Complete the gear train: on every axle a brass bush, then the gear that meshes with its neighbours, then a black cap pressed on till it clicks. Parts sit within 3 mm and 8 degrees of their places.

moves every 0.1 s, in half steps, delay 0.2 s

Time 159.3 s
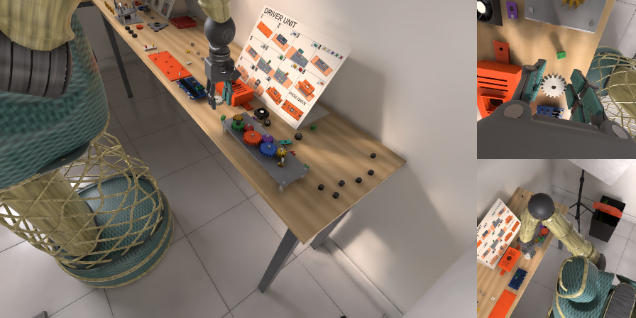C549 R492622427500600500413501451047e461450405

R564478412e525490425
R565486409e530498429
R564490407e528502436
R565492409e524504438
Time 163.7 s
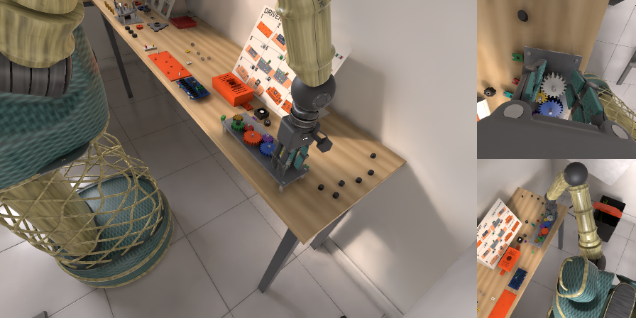C549 R541622358500600500412500452047e487457349

hold
hold
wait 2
R500478500
R505460496500500500495
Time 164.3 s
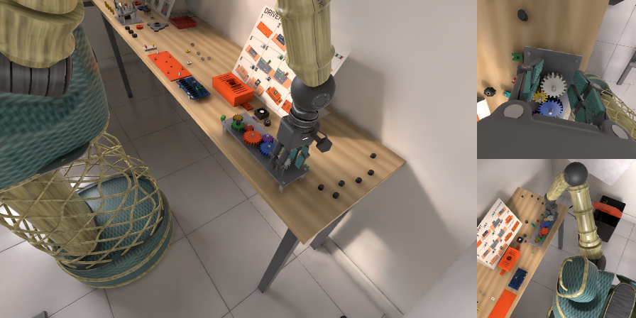C549 R541622358500600500412500452057e487457349

R532464487e488492479
R564482473500500500493e513514471
R587506464e538534470
R594522459500500500494e552548470
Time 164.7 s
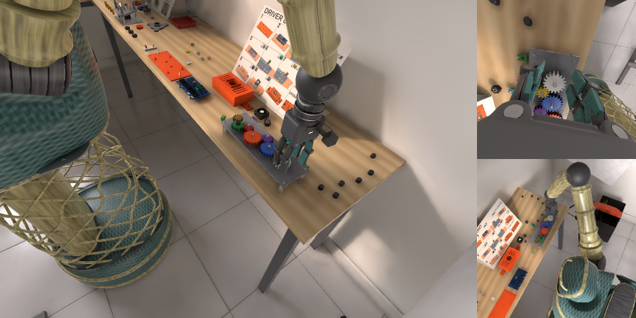C549 R544616357500600500412500452052e484455346

R594528459e556556472
R592532460499500498494e556560475
R589538463e555562477
R581542466e552562480
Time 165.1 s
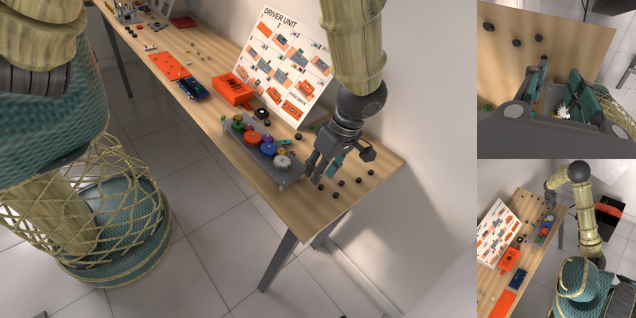C549 R564620348499600500412500452040e494464340

R554540479e539548486
R523534491
R506522498
R501512502
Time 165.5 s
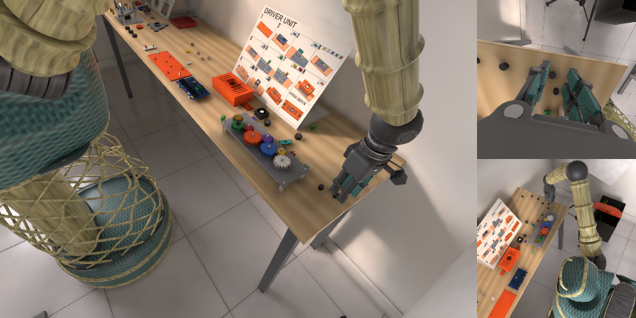C549 R580629341499600500412499453034e505477335

hold
R498502501
hold
hold
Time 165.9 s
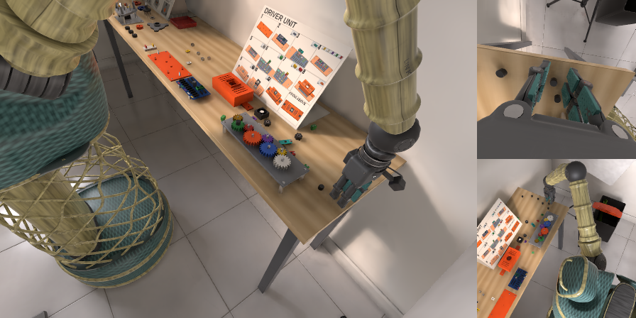C549 R581632341500600500412500452034e507480335

hold
hold
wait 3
R498506501
R500514503
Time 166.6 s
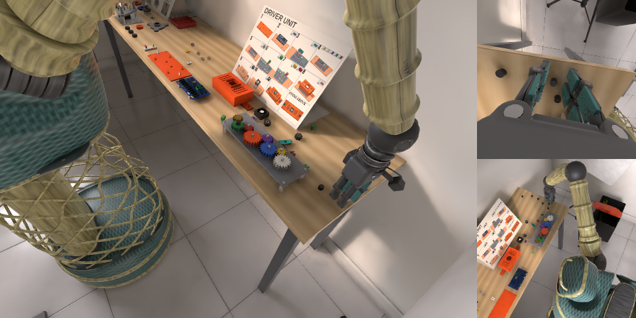C549 R581632341500600500412500452034e507480335

R500518503
R498514501
hold
R498500501
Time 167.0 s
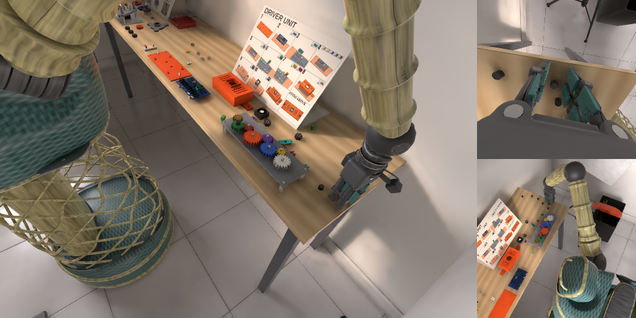C549 R581635341500600500412500452034e508482336

R498498501500500500467
hold
hold
hold
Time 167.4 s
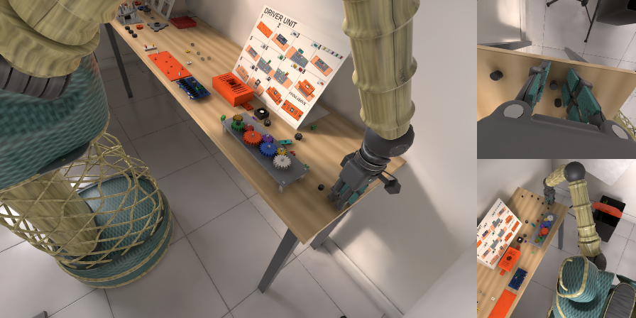C549 R581636341500600500412500452027e509482336

hold
hold
R492480503
R483460507
R458442518
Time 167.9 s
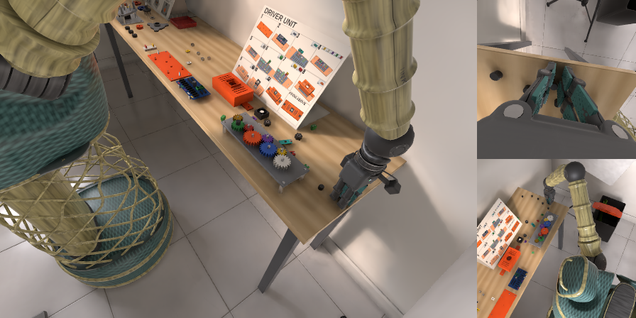C549 R581636341500600500412500453015e509482336

R432434529
R419432534e436426517
R415436537e433430516
R414440535e430434519
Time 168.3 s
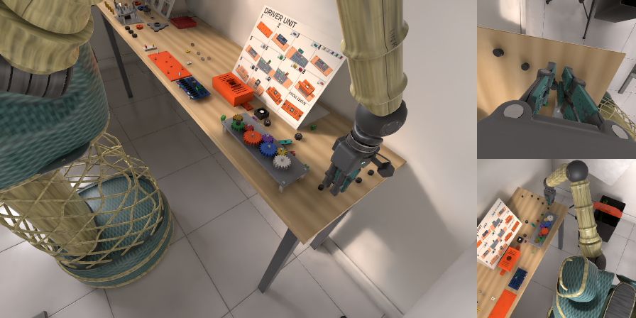C549 R571623345501600500412501452015e500471338

R413442536
R411446537
R417454535
R442482525
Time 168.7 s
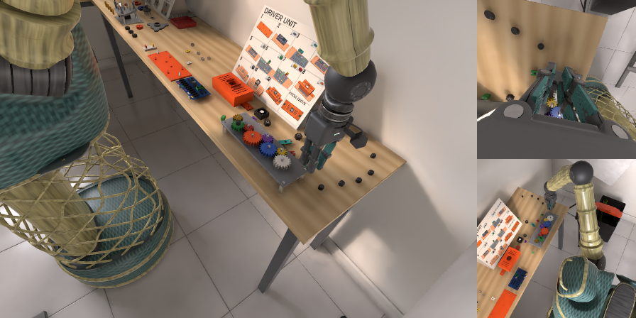C549 R552610353501600500412501452015e485456342

R468508513
R487520507
R497514502
hold
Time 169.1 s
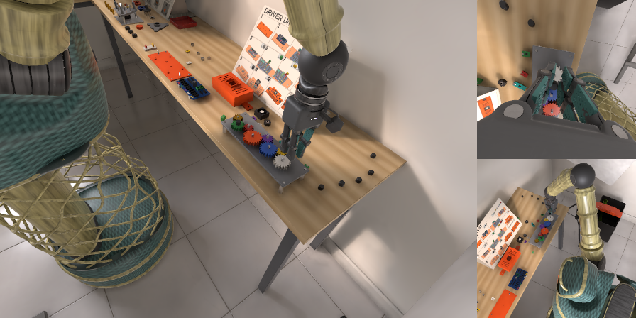C549 R541608357500600500412500452015e476449347

R498500501
hold
hold
hold
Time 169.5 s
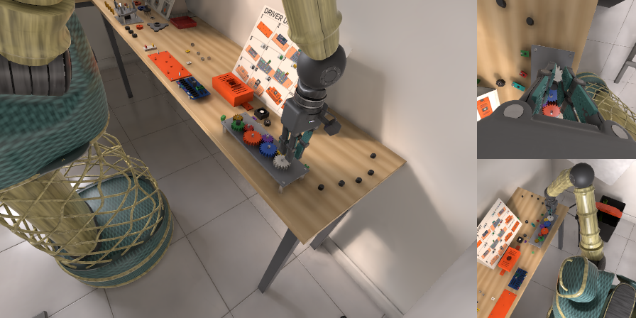C549 R541609357500600500412500452015e477450347

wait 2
R500514503
R500526503
R501530502
R501524502
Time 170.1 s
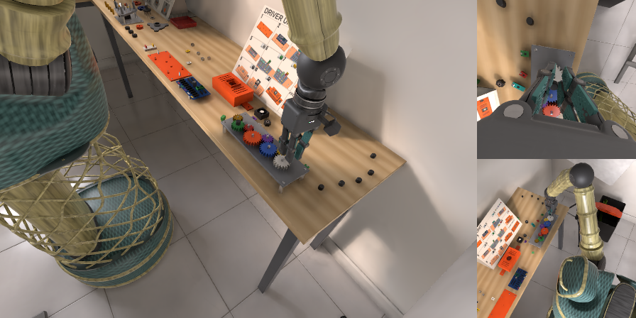C549 R541610358500600500412500452015e478451347

R498512501
hold
hold
hold
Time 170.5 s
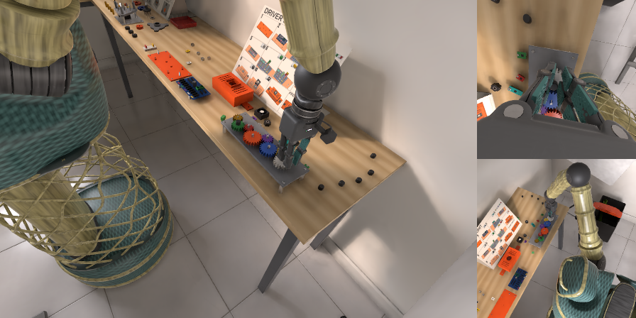C549 R541616358500600500412500452015e482453348

R500504500
R500510500e508506494
R500514500
R500514500
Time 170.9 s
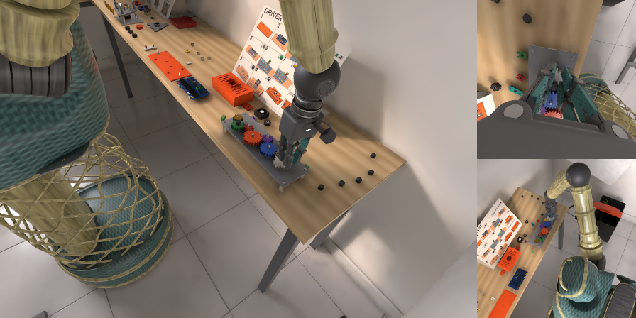C549 R541616358500600500412500452015e482454348

R498514501
R498512501
hold
hold
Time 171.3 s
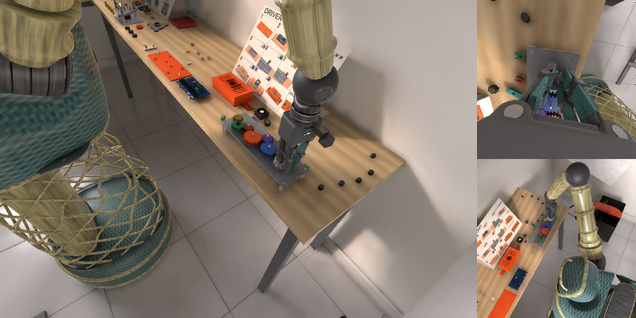C549 R541619358500600500412500452015e484455348

R498504501
R498500501
R498496501
R498492501
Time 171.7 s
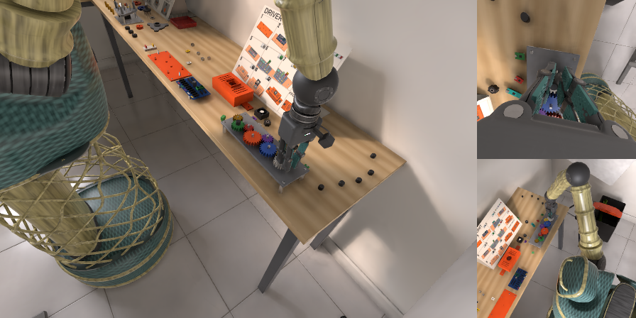C549 R541619358500600501412500453015e484455348

hold
hold
R498492501500500500510
R498492501500500500509
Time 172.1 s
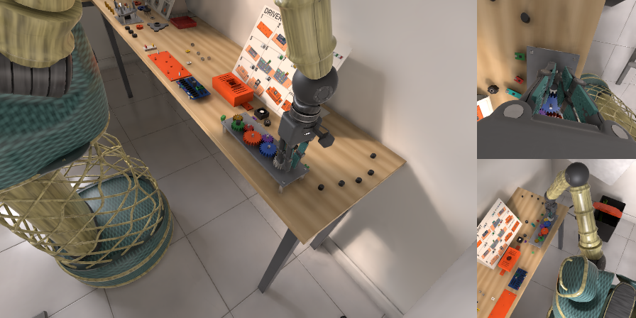C549 R541619358500600500412500453015e484455349

hold
hold
hold
hold
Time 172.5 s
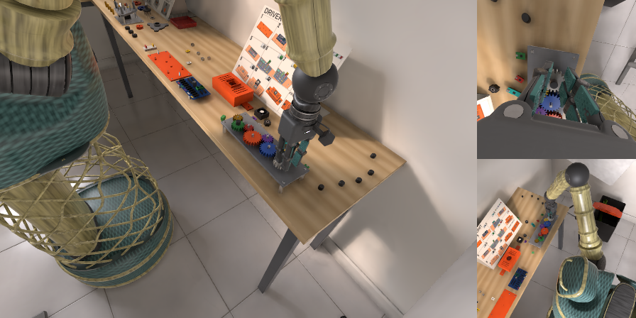C549 R541617358500600500412500453024e484455349

hold
R503480500
R512464496500500500503
R544478486
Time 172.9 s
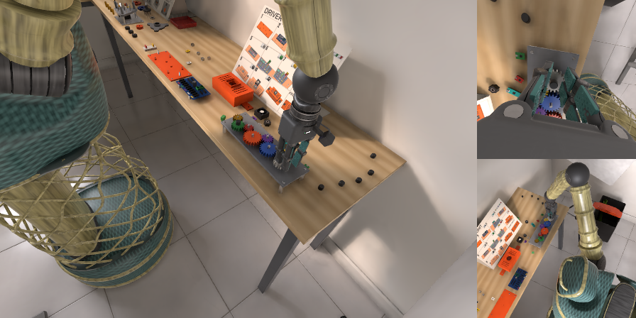C549 R541617358500600500412500453024e483454348

R577506474500500500505e538532470
R595534468
R593548468
R582552473
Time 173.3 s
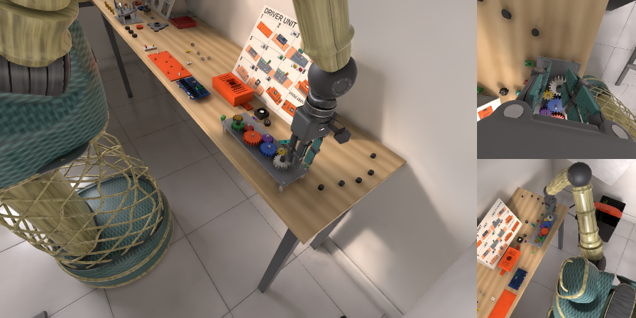C549 R553615354500600500412500452030e489459343

R572552477
R548550485
R523544494500500497503
R504526499
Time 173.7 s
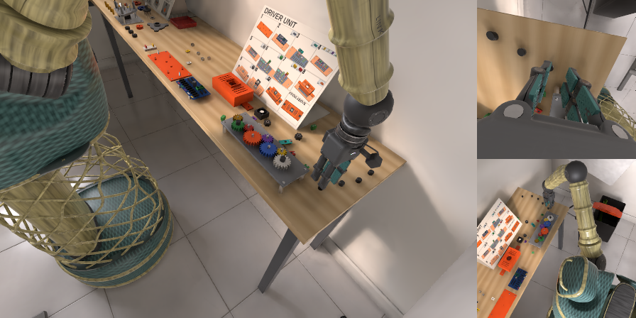C549 R569625349499600500412499453030e499470341

R498510501
R498502501
R498502501500500500500
hold
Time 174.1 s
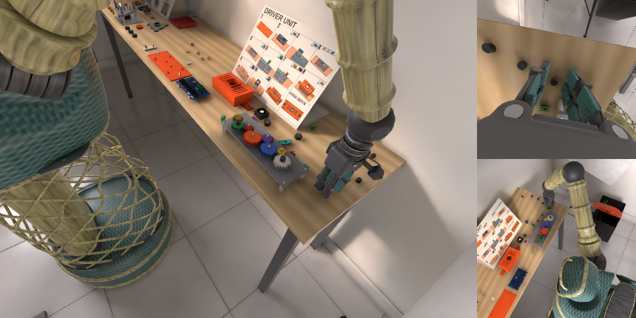C549 R572632347500600500412500453033e504475341

hold
hold
hold
hold
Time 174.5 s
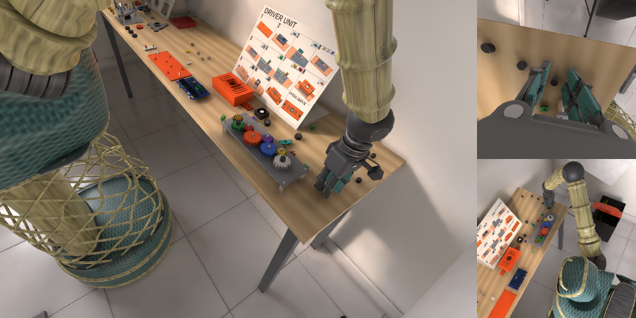C549 R572632348500600500412500452033e504475341

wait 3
R500506500
R499516498
R499518498
R498514501
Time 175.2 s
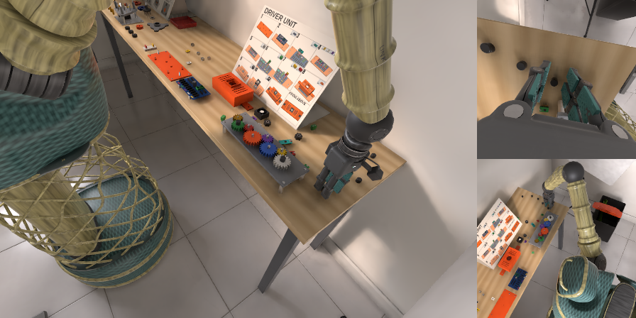C549 R572633347500600500412500453033e505475341

R500506503
hold
hold
R500498500500500500468
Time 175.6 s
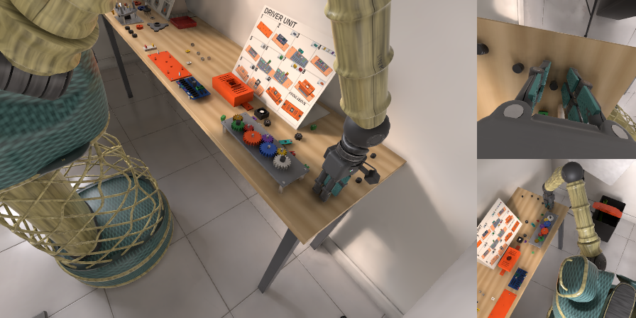C549 R572636347500600500412500453033e506478341

hold
hold
hold
hold
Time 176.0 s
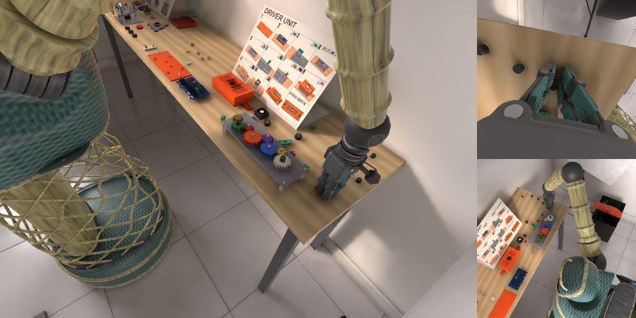C549 R572636347500600500412500453015e506478341

hold
R497480502500494500500e488488487
R494458505500486500500
R482440513500476500500
R469436522500468500500
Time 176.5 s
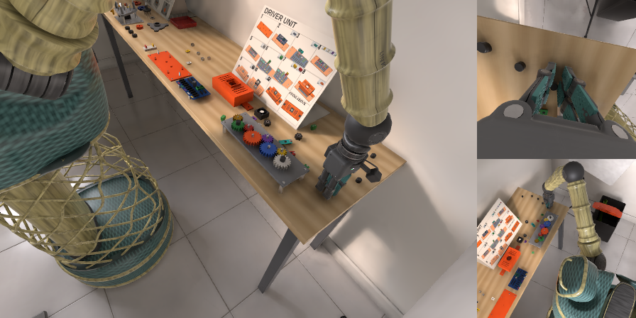C549 R572633348500600500414500450015e505477340

R461440531498464501500
R453450537498464501500
R448456540501464502500
R448456540501464502500e455464486
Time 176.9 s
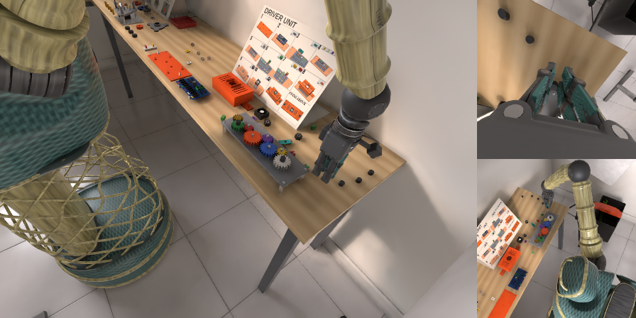C549 R565620353500600500428500431015e496467338

R448456540501464502500e456466487
R449456542498464501500e456468490
R447458543498464501500e457470489
R448466540501466502500e463474490
